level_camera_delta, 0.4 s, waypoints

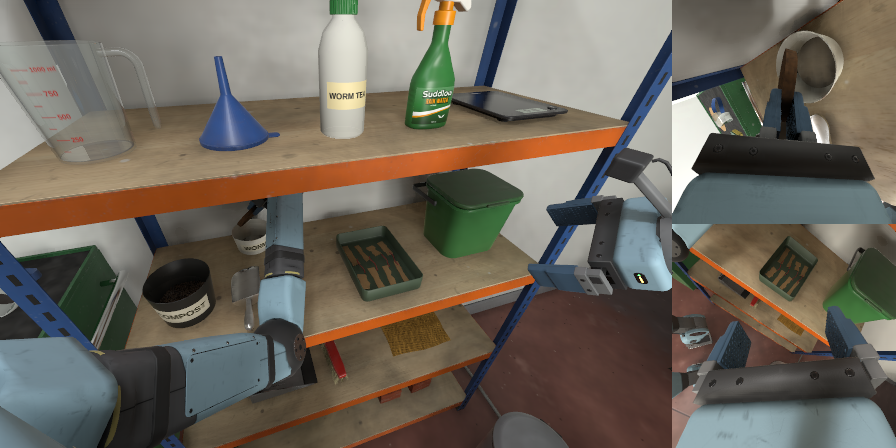R 296 245 295, -51 57 65, 53 -39 76, 94. L -226 426 677, -59 77 25, 71 64 -29, 11. Camera 578, 0 58 81, 100 0 0

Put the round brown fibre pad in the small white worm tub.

R500500500 L491531503499504498490
